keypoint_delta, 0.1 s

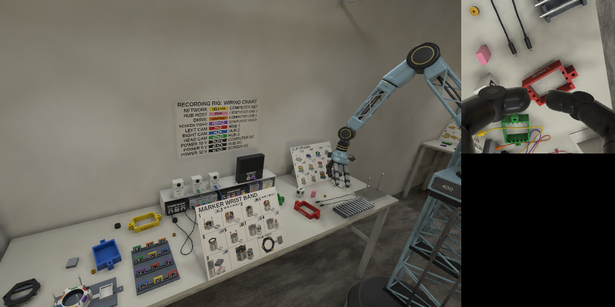R 638 626 1176, -15 98 -11, 2 -11 -99, 15, tips 0 -20 158, 30 125 157, 0 18 160, -30 125 157. Base. Camera 1636, 2 39 92, 100 -5 0

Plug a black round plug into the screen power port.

R501563502499500503498501503t500499500i500500500m500500500r500500501 B500500500
